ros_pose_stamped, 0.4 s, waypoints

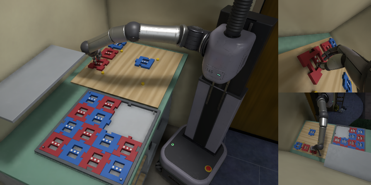R 250 -663 878, -13 -1 -99, -84 -54 11, 21, tips 16 26 106, 17 61 105, 3 58 105, -8 34 54. Base. Camera 926 250 1655, -55 -47 -69, -65 76 0
pose: {position: {x: 0.2497, y: -0.6633, z: 0.8777}, orientation: {x: 0.874, y: -0.481, z: -0.056, w: 0.035}}
gripper: {position: 0.0214}
thumb: {thumb_x: 0.0158, thumb_y: 0.0257, thumb_z: 0.1060}
index: {index_x: 0.0173, index_y: 0.0611, index_z: 0.1052}
middle: {middle_x: 0.0032, middle_y: 0.0583, middle_z: 0.1054}
ring: {ring_x: -0.0085, ring_y: 0.0341, ring_z: 0.0540}
base: {forward: 0.0000, left: 0.0000, turn_left: 0.000}

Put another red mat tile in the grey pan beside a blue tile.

pose: {position: {x: 0.2412, y: -0.6685, z: 0.8728}, orientation: {x: 0.828, y: -0.557, z: -0.059, w: 0.029}}
gripper: {position: 0.0218}
thumb: {thumb_x: 0.0156, thumb_y: 0.0257, thumb_z: 0.1060}
index: {index_x: 0.0173, index_y: 0.0612, index_z: 0.1060}
middle: {middle_x: 0.0033, middle_y: 0.0584, middle_z: 0.1054}
ring: {ring_x: -0.0085, ring_y: 0.0341, ring_z: 0.0534}
base: {forward: 0.0002, left: 0.0000, turn_left: 0.000}
